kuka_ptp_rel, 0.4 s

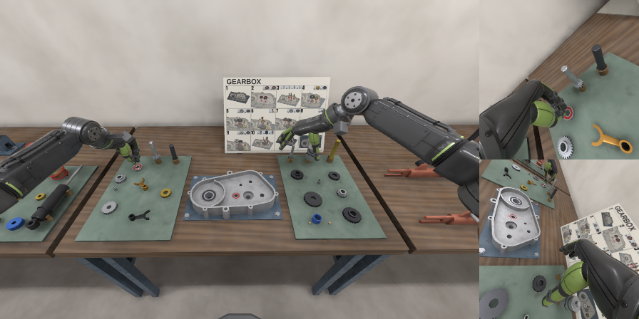R joints 82 44 -77 75 102 -64 -34, 585 -195 123, 0 0 -100, 49 87 0, 96, tips 15 -12 123, 21 106 124, 4 106 125, -13 107 122, -28 104 102. L joints 69 53 -68 69 70 -55 11, 624 391 47, -3 0 -100, -100 8 3, 0, tips 15 -42 124, 24 -53 126, 6 -54 125, -9 -40 64, -21 -39 58. Torso joints 330. Base. Head 0 43. Camera 106 1 536, 73 0 -68, 0 -100 0

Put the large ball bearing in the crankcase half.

L: PTP_REL {A1 -0.83, A2 -0.26, A3 0.03, A4 -0.71, A5 -0.03, A6 0.97, A7 -0.44}
L: GRIP(51.7)
L: SET_thumb({thumb_x 0.0, thumb_y 19.9, thumb_z -0.1})
L: SET_index({index_x 0.1, index_y -18.1, index_z -1.1})
L: SET_middle({middle_x -0.7, middle_y -16.6, middle_z -0.1})
L: SET_ring({ring_x 0.0, ring_y 0.1, ring_z 1.9})
L: SET_little({little_x 0.0, little_y 0.0, little_z 0.9})
